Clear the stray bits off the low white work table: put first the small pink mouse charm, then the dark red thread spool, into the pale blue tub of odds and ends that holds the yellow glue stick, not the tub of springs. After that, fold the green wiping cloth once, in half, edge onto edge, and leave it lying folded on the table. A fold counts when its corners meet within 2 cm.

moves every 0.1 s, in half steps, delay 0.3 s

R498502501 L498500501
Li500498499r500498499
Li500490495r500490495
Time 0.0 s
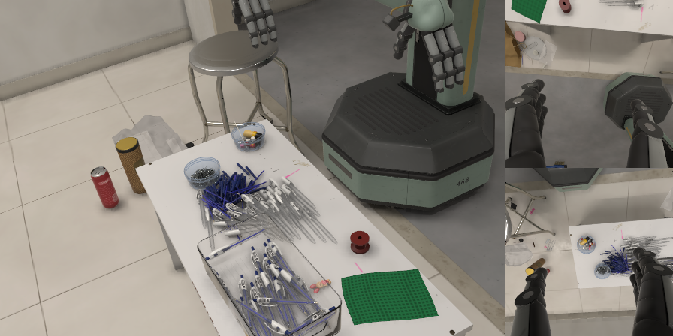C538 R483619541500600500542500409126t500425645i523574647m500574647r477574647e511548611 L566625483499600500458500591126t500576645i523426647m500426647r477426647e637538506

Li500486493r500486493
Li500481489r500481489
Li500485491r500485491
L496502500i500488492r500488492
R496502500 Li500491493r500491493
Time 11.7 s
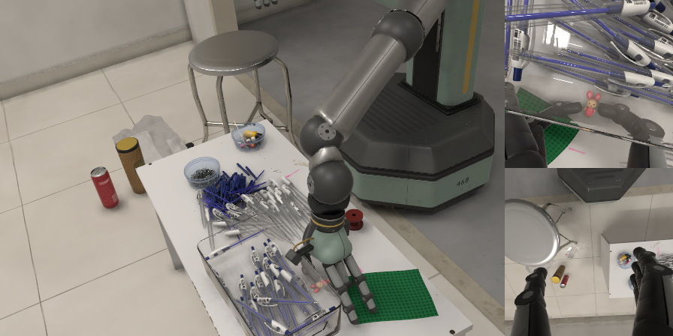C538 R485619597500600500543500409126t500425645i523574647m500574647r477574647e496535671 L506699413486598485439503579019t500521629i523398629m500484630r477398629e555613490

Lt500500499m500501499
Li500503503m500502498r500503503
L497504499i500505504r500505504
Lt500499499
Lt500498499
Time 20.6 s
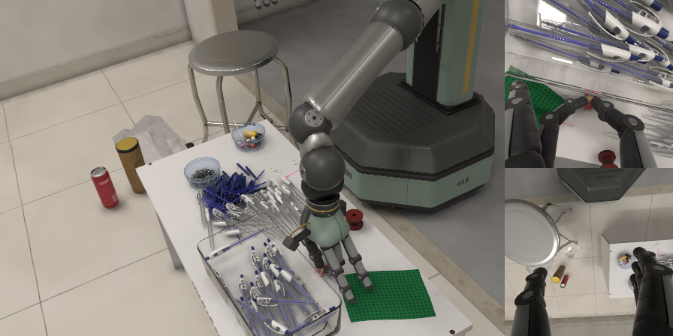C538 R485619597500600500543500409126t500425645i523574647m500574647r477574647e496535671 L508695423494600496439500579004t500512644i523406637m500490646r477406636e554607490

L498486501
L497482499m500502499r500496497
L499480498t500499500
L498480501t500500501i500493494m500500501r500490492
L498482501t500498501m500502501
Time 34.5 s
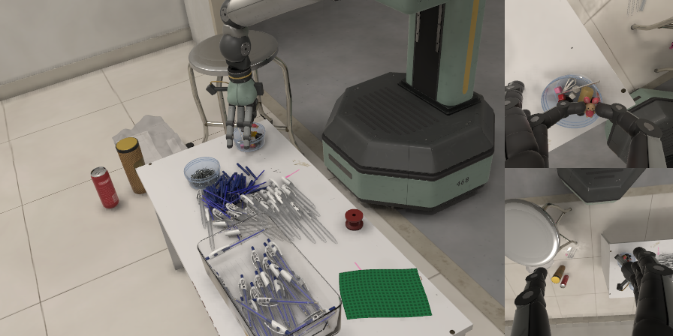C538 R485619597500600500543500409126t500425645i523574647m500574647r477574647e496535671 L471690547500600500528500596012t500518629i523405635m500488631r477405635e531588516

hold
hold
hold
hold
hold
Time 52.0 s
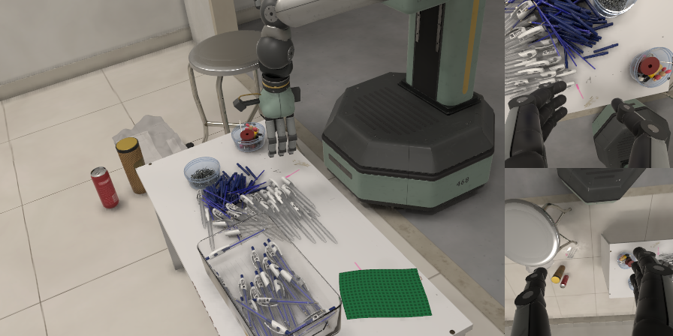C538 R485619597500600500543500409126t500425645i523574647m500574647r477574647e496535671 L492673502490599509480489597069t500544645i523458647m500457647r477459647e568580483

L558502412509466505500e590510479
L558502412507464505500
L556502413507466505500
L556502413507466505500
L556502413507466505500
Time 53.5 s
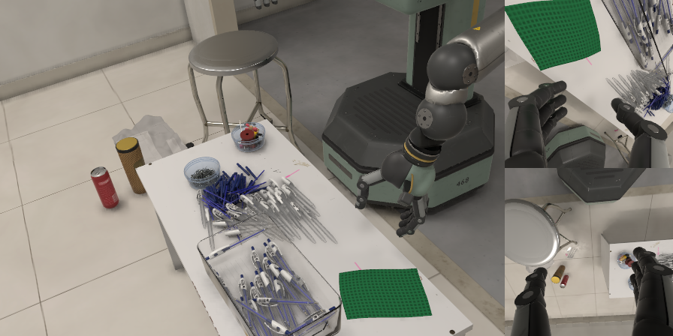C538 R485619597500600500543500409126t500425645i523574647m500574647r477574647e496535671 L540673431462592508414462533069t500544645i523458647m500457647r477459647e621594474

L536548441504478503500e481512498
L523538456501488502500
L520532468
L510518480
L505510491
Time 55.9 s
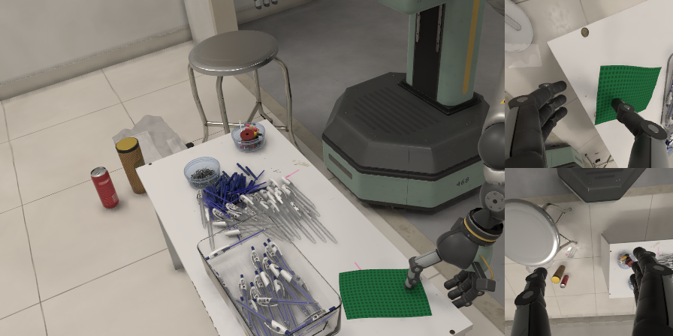C538 R485619597500600500543500409126t500425645i523574647m500574647r477574647e496535671 L556697406458591501409458502069t500544645i523458647m500457647r477459647e612603473

hold
L498504501
L498508501
L500510500
L500510500
L498510501
L498510501
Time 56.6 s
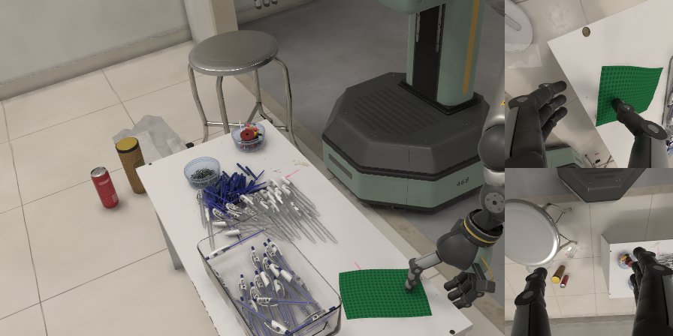C538 R485619597500600500543500409126t500425645i523574647m500574647r477574647e496535671 L556699406458591501409458502069t500544645i523458647m500457647r477459647e612604473

L500500500t500499500
hold
Lt500498500
L498502501
hold
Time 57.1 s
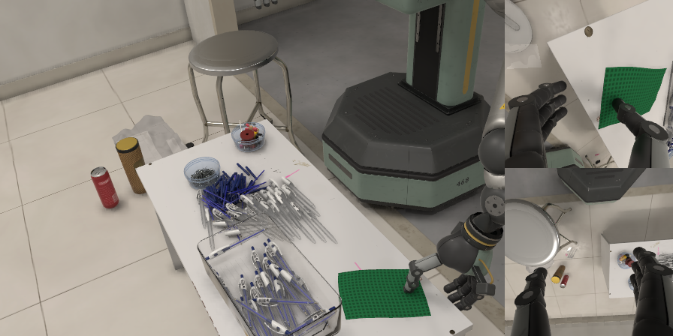C538 R485619597500600500543500409126t500425645i523574647m500574647r477574647e496535671 L556700405457590500410457502070t500545645i523458647m500457647r477459647e612605473

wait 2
L499504503500498500500
L502506513501492502500
L507508523500486504500
L509510533500478509500
L510510540500474509500t500497501
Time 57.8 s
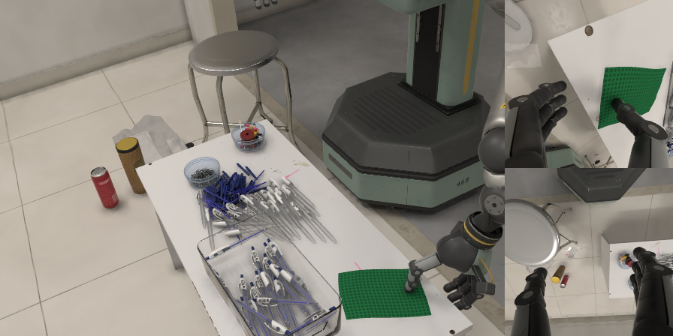C538 R485619597500600500543500409126t500425645i523574647m500574647r477574647e496535671 L556700406457590500410457501069t500544645i523458647m500457647r477459647e612604473

L510510544498472510500
L508510545499470512500
L508510545499468512500t500495501
L506510541498472510500t500495500
L506510537497476508500t500495500
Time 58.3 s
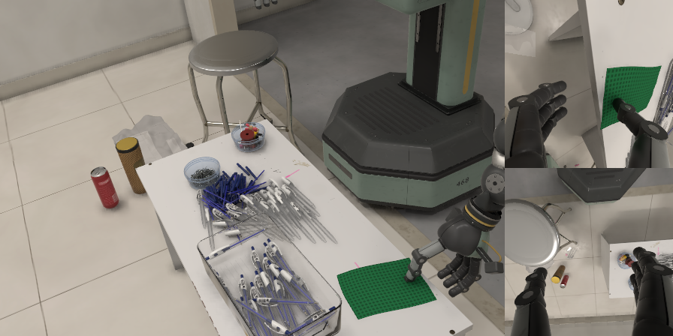C538 R485619597500600500542500409126t500425645i523574647m500574647r477574647e496535671 L558701415450586489416449482071t500546645i523458647m500458647r477459647e632603477

L505508529497480508500t500494500
L501502515494488512500
L495496504493496517500
L488490497490500525500
L483486493486500531500t500501500
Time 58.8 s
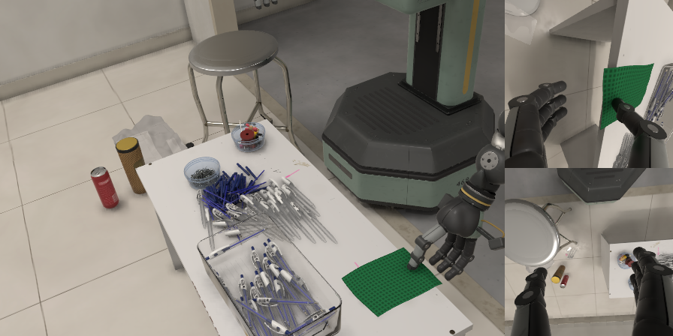C538 R485619597500600500543500409126t500425645i523574647m500574647r477574647e496535671 L559701423446580474427440466069t500544645i523458647m500458647r477459647e646602482

L482490491486500531500t500503500
L485494492488500526500
L489498496493500517500
hold
hold
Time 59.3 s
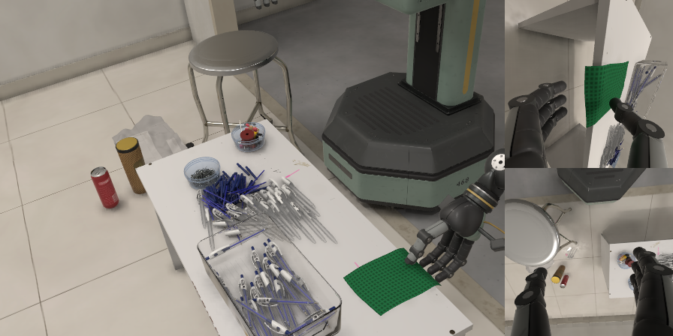C538 R485619597500600500543500409126t500425645i523574647m500574647r477574647e496535671 L556699422429562466444421474067t500542645i523458647m500458647r477459647e649602484

hold
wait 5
L495504498t500497500i500504500m500503500r500503500
L491506495t500493500i500507500m500507500r500507500
L490506494t500490500i500510500m500510500r500510500
L490502494t500488500i500511500m500511500r500511500
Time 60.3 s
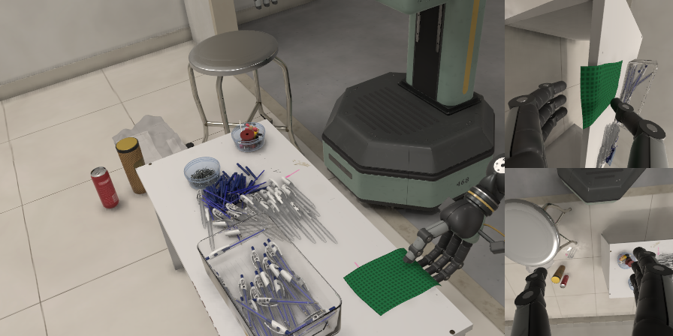C538 R485619597500600500543500409126t500425645i523574647m500574647r477574647e496535671 L555698421426557465448418475068t500543645i523458647m500458647r477459647e647603483

L492500497t500488500i500511500m500511500r500512500
L495500498t500498499i500501500m500501500r500501500
L497500499t500490497i500505499m500506499r500505499
Lt500497500i500502500m500502500r500502500
Lt500496500i500505500m500505500r500505500
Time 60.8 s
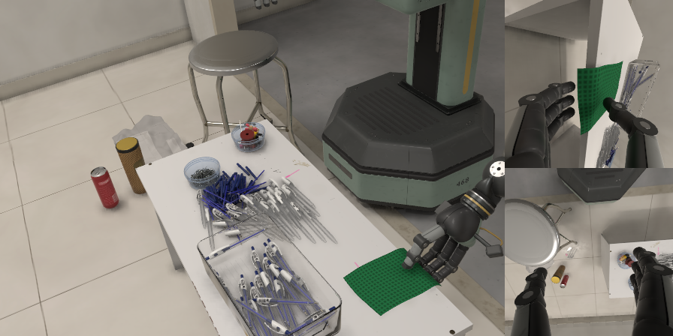C538 R485619597500600500543500409126t500425645i523574647m500574647r477574647e496535671 L553699420426557465448418475041t500530646i523472647m500471647r477473647e645603482

Lt500494499m500504499r500503499
Lt500482494i500510498m500510498r500510498
Lt500499500i500501500m500501500r500501500
Lt500503502i500500501m500499501
L501498502t500503503i500501501m500501501r500500501
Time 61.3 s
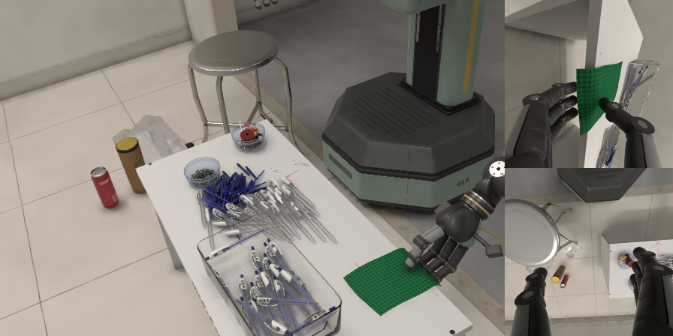C538 R485619597500600500543500409126t500425645i523574647m500574647r477574647e496535671 L553699420426557465448418475029t500523644i523476646m500476646r477477646e645603482

L503496501t500498501i500504500m500504500r500504500
L504496503i500505500m500505500r500504500
L504498505t500495500i500505500m500505500r500504500
L506500504t500496500i500505500m500505500r500504500e504492498
L505500502t500496500i500505500m500505500r500504500
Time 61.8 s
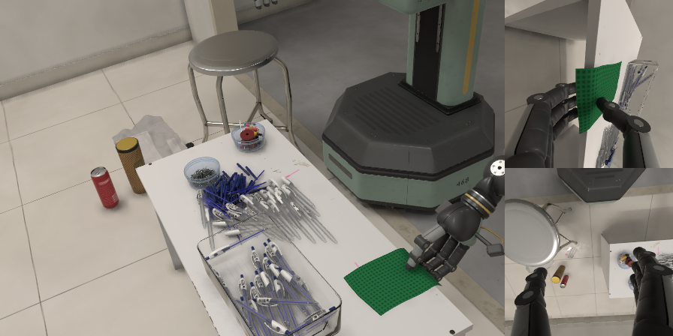C538 R485619597500600500543500409126t500425645i523574647m500574647r477574647e496535671 L553698420426557465448418475023t500520645i523480647m500480647r477480646e645603482

L506502504t500496500i500505500m500505500r500504500
Lt500496500i500505500m500505500r500504500
Lt500496500i500505500m500505500r500504500
Lt500496500i500505500m500505500r500504500
Lt500495500i500505500m500505500r500504500
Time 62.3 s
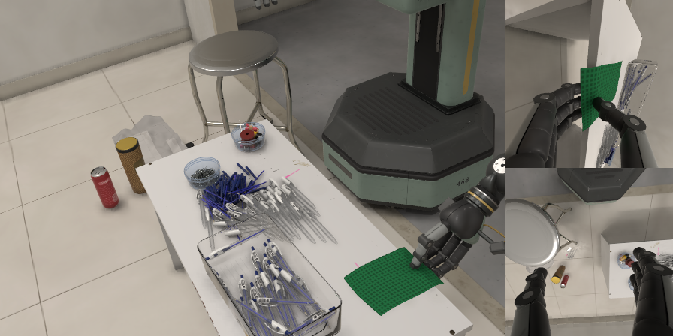C538 R485619597500600500543500409126t500425645i523574647m500574647r477574647e496535671 L555698421426557465448418475009t500514645i523488647m500488647r477486646e646602483

Lt500495500i500506500m500505500r500504500
L500502500t500494500i500506500m500505500r500504500
Lt500499499i500505499m500506499r500505500
Lm500506499r500505500
Li500501500r500505500
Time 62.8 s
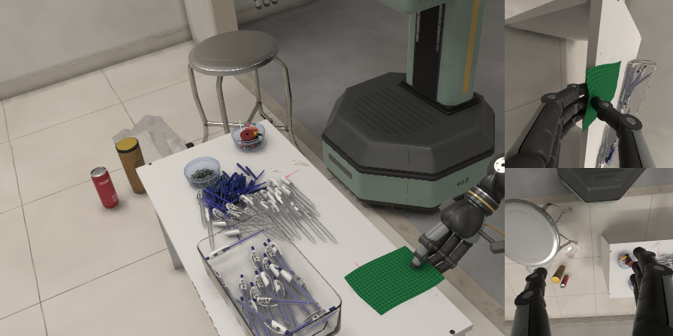C538 R485619597500600500543500409126t500425645i523574647m500574647r477574647e496535671 L555698421426557465449418475000t500511646i523496647m500494647r477492646e647602483

L498502501t500496499m500502499r500499500
Lt500492497i500501499m500503498r500500499
Lt500491497i500502499m500504498r500500499
hold
hold
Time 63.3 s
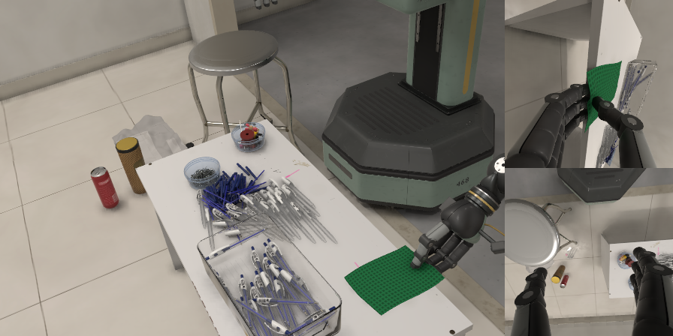C538 R485619597500600500543500409126t500425645i523574647m500574647r477574647e496535671 L555698421426557465448418475000t500513646i523499647m500496648r477497646e647602483

L498500501499500498500
L496496500500500496500
L491486495505500491500
L486478493508498485500
L478470491509498478500
L470466488510500475500i500505498
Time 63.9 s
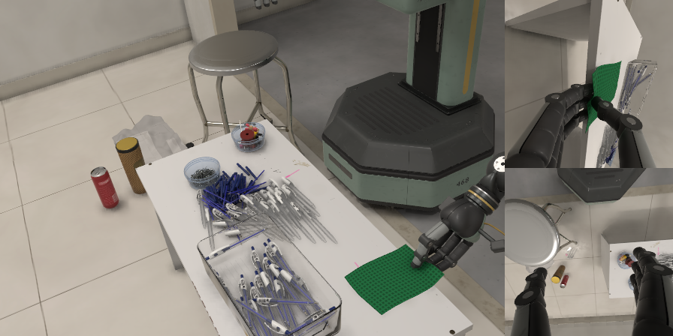C538 R485619597500600500543500409126t500425645i523574647m500574647r477574647e496535671 L555698421427558465447419475000t500512646i523500646m500495648r477497646e647602483

L461464483511500477500
L464472484512498474500
L465474481512496474500r500501500
L462478481512496474500
L463486482510496475500
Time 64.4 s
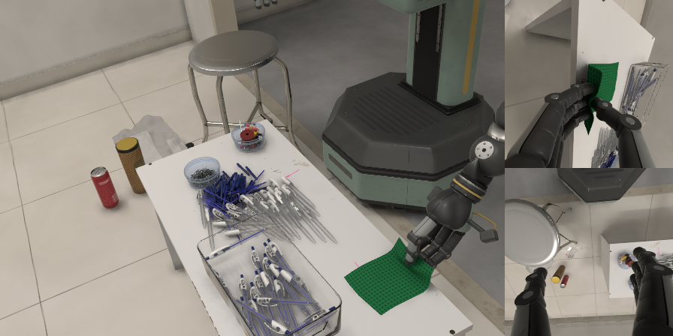C538 R485619598500600500542500409126t500425645i523574647m500574647r477574647e496535671 L550691419440574470434433467000t500510645i523500646m500493648r477497646e645601482

L465490483509498478500
L473496486508498480500
L480500492507498486500
hold
hold
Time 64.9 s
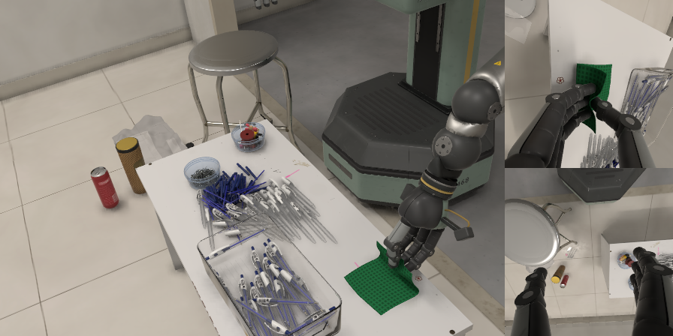C538 R485619597500600500543500410126t500425645i523574647m500574647r477574647e496535671 L542686414458588478422452458000t500510645i523501646m500493648r477498646e627602475

hold
hold
hold
hold
hold
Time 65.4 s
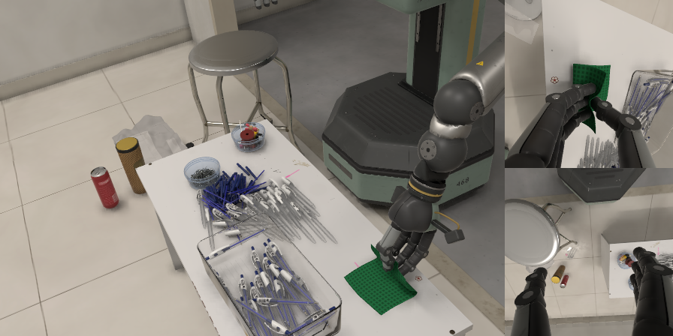C538 R485619597500600500543500409126t500425645i523574647m500574647r477574647e496535671 L539686413464591480420459456000t500510645i523501646m500493648r477498646e620602474

hold
hold
hold
hold
hold
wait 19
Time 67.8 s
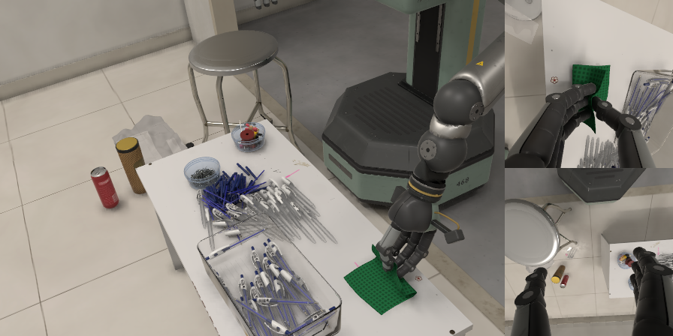C538 R485619597500600500543500409126t500425645i523574647m500574647r477574647e496535671 L539686413464591480420459456000t500510645i523501646m500493648r477498646e620602474

hold
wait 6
L490504494504500494500
L482506491507498486500
L477510489507498483500
L476516487508498480500
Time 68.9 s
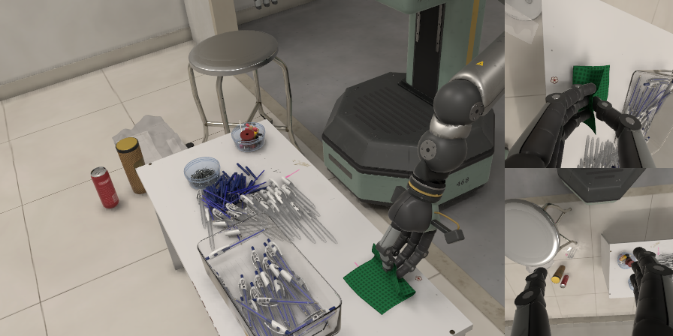C538 R485619597500600500543500409126t500425645i523574647m500574647r477574647e496535671 L539686413464591480420459456000t500510645i523501646m500493648r477498646e620602474

L476520487510498480500
L478524491510498480500
L485528492511498481500e362512531
L485520492507498486500e367522541
L486506489502498490500e397528545
